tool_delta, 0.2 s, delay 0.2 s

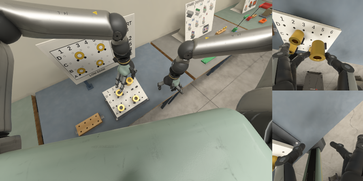R 211 569 326, 0 100 0, 99 0 -13, 70, tips 0 -45 145, 23 102 129, 0 43 146, -23 102 129. L -43 474 336, 9 100 -5, 72 -3 70, 37, tips 0 28 144, 23 -82 144, 0 -27 146, -23 -88 141. Base. Camera 1510, 0 87 48, 100 0 0

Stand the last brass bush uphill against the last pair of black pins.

R500500500500500500501t500500500i500500500m500500500r500501499 L496532538503503514485t500471488i500500500m500545477r500498499 B500500500
